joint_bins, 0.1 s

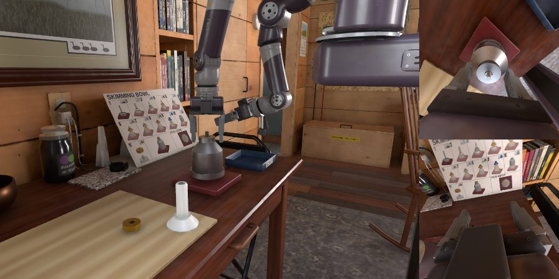R joints 0 55 49 90 1 -82 0, 512 -189 927, 93 -1 -37, -1 -100 0, 94. L joints -21 47 31 79 -1 23 139, 451 40 909, 0 0 -100, -88 -47 0, 71. Torso joints 834. Base. Camera 12 752 1103, 50 -83 -23, -86 -52 -1

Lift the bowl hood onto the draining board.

128 128 128 128 128 128 128 255 128 128 127 127 128 129 128 102 128 128 128 128
